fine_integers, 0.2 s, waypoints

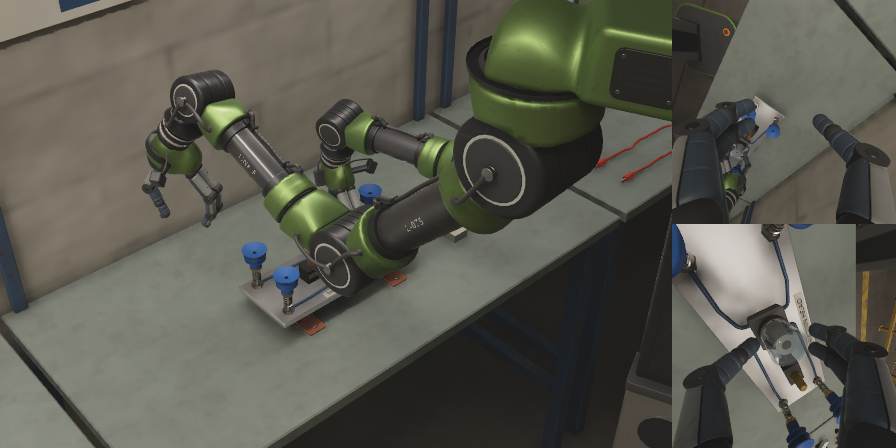R 568 -290 123, -30 23 -92, -74 56 38, 54, tips 0 -36 146, 12 35 147, -12 35 147. L 690 55 350, -7 -1 -100, 98 17 -7, 64, tips 0 41 145, 12 -40 146, -12 -40 146. Base. Camera -142 1070 1284, 38 -70 -60, -89 -46 -2
56839,-28978,12260,12970,-26199,-5198,5382,0,-3607,14577,1151,3514,14701,-1151,3456,14659,68994,5465,35030,-19883,-23732,836,6385,0,4123,14544,1152,-3973,14619,-1152,-3970,14634,0,0,0

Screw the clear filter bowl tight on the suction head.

56922,-29023,12222,16512,-23705,-4653,2497,0,-2407,14577,1151,2314,14700,-1151,2256,14659,68992,5494,35030,-19900,-23749,832,6422,0,4134,14540,1151,-4006,14621,-1151,-3983,14631,6,3,3
